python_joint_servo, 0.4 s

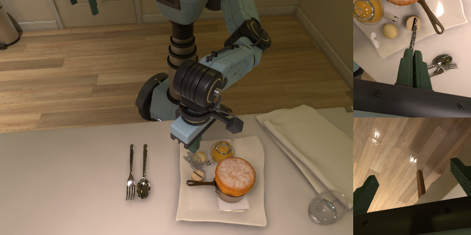R joints 110 30 -83 101 -69 103 -106, 400 -105 283, 0 0 -100, 0 100 0, 110. L joints 81 44 -50 48 61 -109 -95, 550 492 170, 0 0 -100, 100 -1 0, 2. Torso joints 164. Camera 825 687 684, -47 -43 -77, -65 76 -2
right.servo_j([1.919, 0.524, -1.453, 1.763, -1.211, 1.791, -1.844])
right.gripper.move(0.110)
left.servo_j([1.413, 0.772, -0.872, 0.832, 1.073, -1.907, -1.650])
left.gripper.move(0.002)
torso.move(0.164)

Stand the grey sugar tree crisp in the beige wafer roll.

left.servo_j([1.414, 0.772, -0.874, 0.819, 1.067, -1.899, -1.662])
left.gripper.move(0.005)
